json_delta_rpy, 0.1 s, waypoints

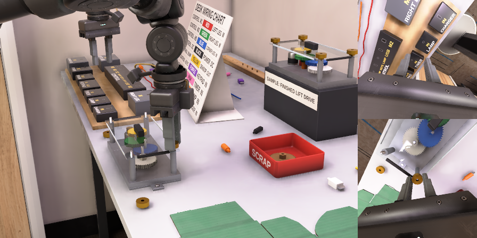R 494 -335 888, 1 -1 -100, 58 82 0, 25. L 434 192 954, 0 0 -100, -94 -33 0, 35. Base. Camera 251 -1207 1272, 27 90 -35, 95 -30 -3

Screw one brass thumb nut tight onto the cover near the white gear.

{"right": {"position": {"x": -1.7, "y": 1.1, "z": 0.6}, "rotation": {"roll": 0.3, "pitch": 0.1, "yaw": -23.3}, "grip": 0.20}, "left": {"position": {"x": -0.5, "y": -0.1, "z": -0.1}}}
